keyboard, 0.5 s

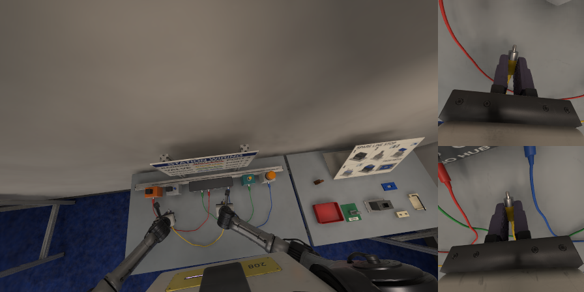R 30 944 -12, -2 94 33, 100 0 6, 12. L -293 942 -67, -9 94 32, 97 1 26, 13. Base. Camera 1033, 0 93 36, 100 0 0

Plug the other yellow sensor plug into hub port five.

R> a8 f15 w47 q3 x12 L> d12 f17 w59 e6 x13
